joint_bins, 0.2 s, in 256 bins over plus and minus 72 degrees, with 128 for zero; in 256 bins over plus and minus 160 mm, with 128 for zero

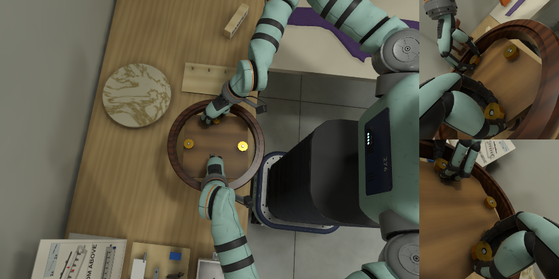R joints 82 60 -75 118 78 -68 72, 483 -96 986, -1 0 -100, 86 51 -1, 21, tips 10 21 104, 20 55 105, 5 54 105. L joints 76 54 -66 105 112 -64 0, 466 62 986, 1 2 -100, -19 98 1, 21, tips 14 -22 105, 20 -56 105, 5 -56 105. Torso joints 266. Base. Camera 484 191 1841, 1 -25 -97, -99 -11 2

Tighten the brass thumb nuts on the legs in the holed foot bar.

138 119 119 131 131 93 193 19 128 128 128 128 128 128 128 128 128 129 118 132 109 162 101 84 21 128 128 128 128 128 128 128 128 128 127 128 128 128
